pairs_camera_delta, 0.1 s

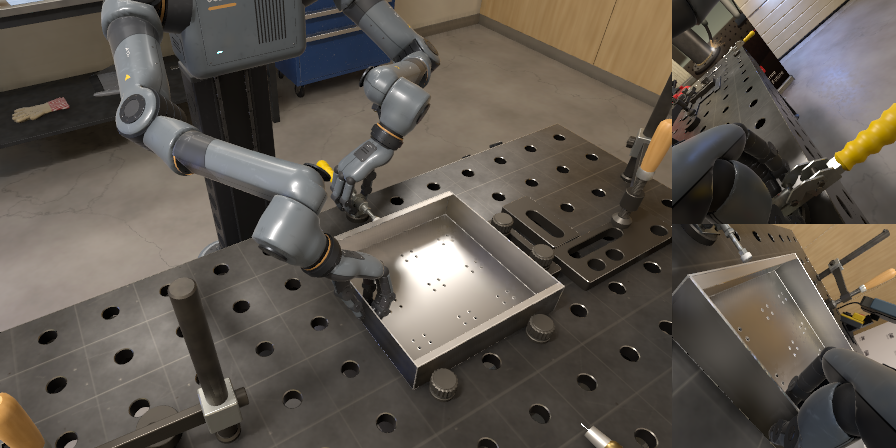R 45 139 816, 16 88 44, 87 -34 36, 0, tips 17 40 123, 24 53 125, 6 54 124, -13 54 121. L 36 -53 1032, 1 75 66, 86 -34 37, 27, tips 17 -25 124, 25 -68 125, 6 -69 125, -14 -65 121. Camera 691, 0 -74 -67

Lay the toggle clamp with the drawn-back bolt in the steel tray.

R: position x=+0 y=+0 z=-1 rotation rx=-0.1 ry=+0.2 rz=+0.1 thumb thumb_x=+6 thumb_y=+34 thumb_z=-20 index index_x=-2 index_y=-23 index_z=-11 middle middle_x=+0 middle_y=-10 middle_z=-6 ring ring_x=+1 ring_y=-7 ring_z=-3 | L: position x=+0 y=+0 z=+0 rotation rx=+0.0 ry=+0.0 rz=-0.1 grip=-5 thumb thumb_x=+0 thumb_y=-3 thumb_z=+0 index index_x=+0 index_y=+4 index_z=+0 middle middle_x=+0 middle_y=+0 middle_z=+0 ring ring_x=+1 ring_y=+6 ring_z=+0
